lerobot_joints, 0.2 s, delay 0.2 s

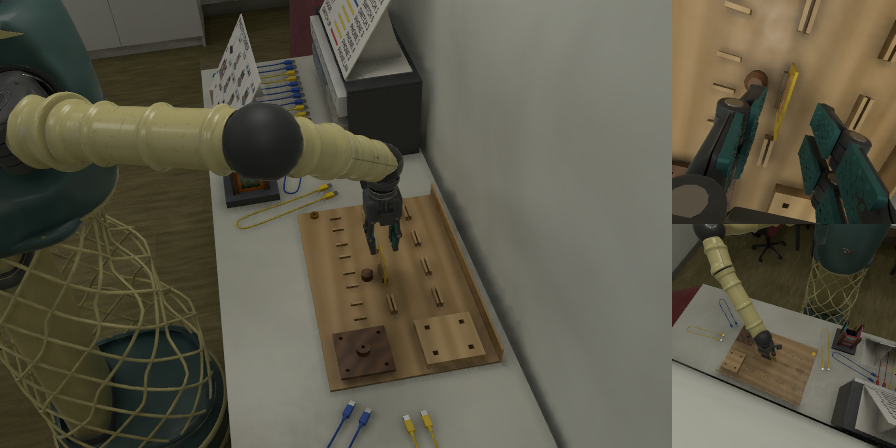R joints 109 42 38 100 -80 -50 -35, 735 -298 952, 0 0 -100, 99 -12 0, 40. Torso joints 837. Base. Camera 367 -1327 2068, 17 70 -70, 96 -29 -5
{"j1.pos": 109.1, "j2.pos": 41.5, "j3.pos": 37.8, "j4.pos": 100.2, "j5.pos": -80.3, "j6.pos": -49.7, "j7.pos": -34.8, "grip.pos": 36, "t1.pos": 837.3, "forward.pos": 0.0, "left.pos": 0.0, "turn_left.pos": 0.0}

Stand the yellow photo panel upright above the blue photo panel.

{"j1.pos": 108.3, "j2.pos": 41.0, "j3.pos": 37.6, "j4.pos": 99.7, "j5.pos": -80.5, "j6.pos": -49.0, "j7.pos": -34.7, "grip.pos": 36, "t1.pos": 837.3, "forward.pos": 0.1, "left.pos": 0.0, "turn_left.pos": 0.0}
